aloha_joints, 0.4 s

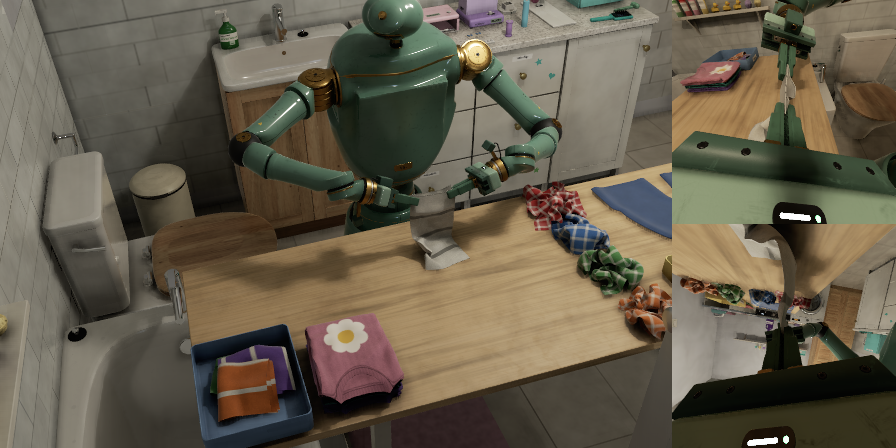R joints 93 57 -90 108 152 -45 100, 504 -95 157, 6 91 -42, -92 -11 -36, 3. L joints 54 36 -45 106 121 -56 -53, 502 12 153, 7 -97 -24, -95 1 -31, 3. Torso joints 237. Base. Camera 1886 -603 1243, -77 17 -62, 26 96 -7
[0.934, 0.631, -0.793, 1.858, 2.116, -0.983, -0.928, 0.03, 1.617, 0.994, -1.577, 1.877, 2.645, -0.779, 1.751, 0.03, 0.237, 0.000, 0.000, 0.000]

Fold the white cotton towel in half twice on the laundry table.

[1.054, 0.570, -0.797, 1.694, 2.289, -1.074, -0.837, 0.04, 1.538, 0.930, -1.408, 1.729, 2.748, -0.929, 1.921, 0.03, 0.238, 0.000, 0.000, 0.000]
